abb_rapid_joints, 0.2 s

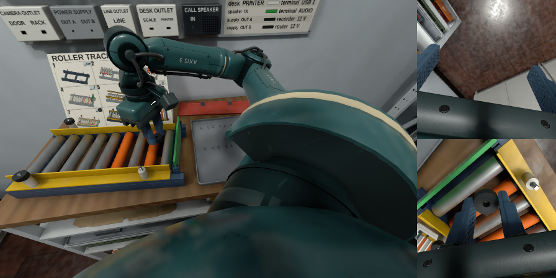R joints 84 59 -67 124 -83 107 -129, 363 -236 160, -1 -1 -100, -24 97 0, 29. L joints -25 132 30 97 127 -84 25, 433 340 257, 0 0 -100, 0 100 0, 110. Torso joints 319. Base. Head -56 45. Camera 75 -67 450, 40 -58 -71, -83 -56 0
T_ROB_R: MoveAbsJ [83.8,59.4,-67.4,123.9,-82.7,106.5,-129.3], vmax, fine, tool0;
T_ROB_R: g_MoveTo 28.6;
T_ROB_L: MoveAbsJ [-24.6,131.8,30.1,97.1,126.9,-84.5,25.0], vmax, fine, tool0;
T_ROB_L: g_MoveTo 110.0;
Set_torso [319.3];
Set_base [0.0,0.0,0.0];
Set_head [-55.6,45.0];

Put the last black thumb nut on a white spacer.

T_ROB_R: MoveAbsJ [89.4,51.0,-73.6,123.6,-81.5,103.5,-135.2], vmax, fine, tool0;
T_ROB_R: g_MoveTo 15.9;
T_ROB_L: MoveAbsJ [-24.6,131.8,29.9,97.2,127.0,-84.3,25.0], vmax, fine, tool0;
Set_base [0.1,0.1,0.0];
Set_head [-55.4,45.0];
